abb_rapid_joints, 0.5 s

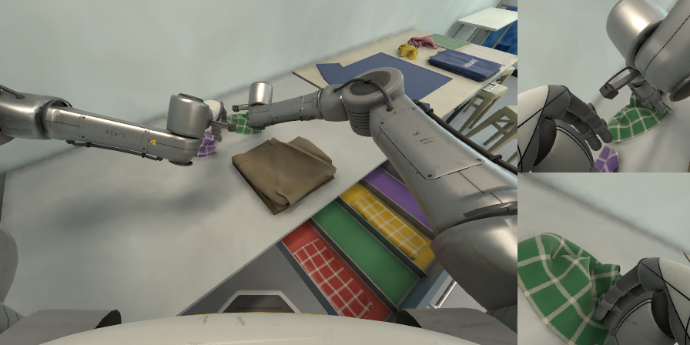R joints 87 20 -105 64 59 -45 81, 818 17 833, 0 -1 -100, 100 8 0, 28, tips 15 29 134, 25 73 135, 6 72 135, -12 74 131. L joints 79 59 -92 130 23 -76 104, 632 124 964, 26 -1 -97, -96 4 -26, 41, tips 14 -22 134, 25 -79 136, 7 -79 135, -11 -80 132. Torso joints 685. Base. Head 0 52. Camera 132 1 1376, 62 0 -79, 0 -100 0
T_ROB_R: MoveAbsJ [86.5,19.9,-104.5,64.3,59.0,-45.4,80.8], vmax, fine, tool0;
T_ROB_R: g_MoveTo 27.8;
T_ROB_R: Set_thumb [14.9,28.7,134.2];
T_ROB_R: Set_index [24.7,72.8,135.0];
T_ROB_R: Set_middle [6.4,72.4,135.4];
T_ROB_R: Set_ring [-11.5,73.5,131.3];
T_ROB_L: MoveAbsJ [79.0,58.6,-92.3,129.8,23.1,-75.6,103.6], vmax, fine, tool0;
T_ROB_L: g_MoveTo 41.0;
T_ROB_L: Set_thumb [13.8,-21.8,134.2];
T_ROB_L: Set_index [24.8,-78.9,135.5];
T_ROB_L: Set_middle [6.6,-79.2,135.0];
T_ROB_L: Set_ring [-11.2,-79.9,131.7];
Set_torso [684.5];
Set_base [0.0,0.0,0.0];
Set_head [-0.1,51.6];

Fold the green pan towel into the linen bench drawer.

T_ROB_R: MoveAbsJ [85.3,18.9,-104.7,62.6,58.1,-44.6,80.9], vmax, fine, tool0;
T_ROB_R: g_MoveTo 27.6;
T_ROB_R: Set_thumb [14.8,28.4,134.3];
T_ROB_R: Set_index [24.7,72.9,135.0];
T_ROB_R: Set_middle [6.4,72.1,135.2];
T_ROB_R: Set_ring [-11.6,73.5,131.4];
T_ROB_L: g_MoveTo 40.5;
T_ROB_L: Set_thumb [13.7,-21.9,134.2];
T_ROB_L: Set_index [24.7,-78.8,135.5];
T_ROB_L: Set_middle [6.5,-78.6,135.5];
T_ROB_L: Set_ring [-11.3,-79.8,131.7];
Set_base [0.0,0.1,0.0];
